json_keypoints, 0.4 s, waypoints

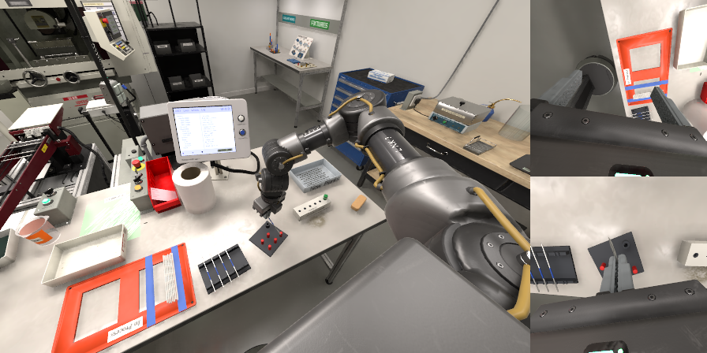R 496 -272 112, 15 4 -99, 20 -98 -1, 2. L 421 402 348, 0 -1 -100, 87 -50 1, 110. Base. Camera 122 -42 724, 62 -37 -69, -51 -86 0
{"right": {"points": [478.2, -276.8, 230.5, 493.7, -261.7, 111.9, 498.0, -283.2, 111.8]}, "left": {"points": [420.8, 403.4, 467.6, 477.6, 369.9, 348.1, 364.9, 434.7, 347.1]}, "base": [0.0, 0.0, 0.000]}

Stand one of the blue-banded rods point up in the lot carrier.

{"right": {"points": [438.4, -411.5, 235.8, 498.3, -380.5, 136.1, 504.7, -399.4, 136.0]}, "left": {"points": [420.1, 402.9, 468.1, 477.1, 369.6, 348.7, 364.4, 434.3, 347.5]}, "base": [-0.2, 0.0, 0.000]}
